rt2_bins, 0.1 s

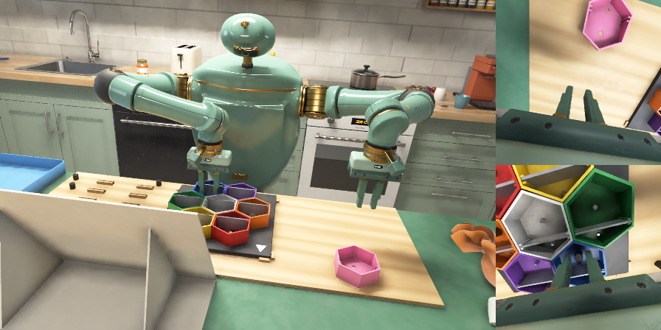R 454 -46 52, 0 0 -100, 1 -100 0, 27. L 525 359 116, 0 0 -100, 0 -100 0, 22. Base. Camera 1271 144 531, -90 -9 -42, -13 99 6

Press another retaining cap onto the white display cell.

0 127 126 136 128 128 128 193 128 128 128 128 128 128 204 128 128 128
